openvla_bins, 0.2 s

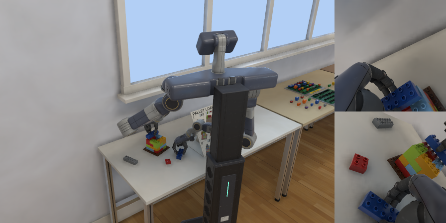R 83 266 1929, 1 89 46, -98 -9 20, 26, tips 15 25 124, 23 66 125, 7 66 125, -10 43 56, -22 42 51. L -101 140 1972, 1 89 45, 79 27 -55, 25, tips 14 -26 124, 24 -66 125, 6 -67 125, -10 -43 56, -22 -42 51. Base. Camera 1917, -1 -89 -46

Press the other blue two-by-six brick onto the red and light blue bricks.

128 128 128 128 128 128 29 128 128 128 128 128 128 128 128 128 128 128 128 128 128 128 129 132 130 131 128 128 29 128 128 128 128 128 128 128 128 128 128 128 128 128 128 128 128 128 128
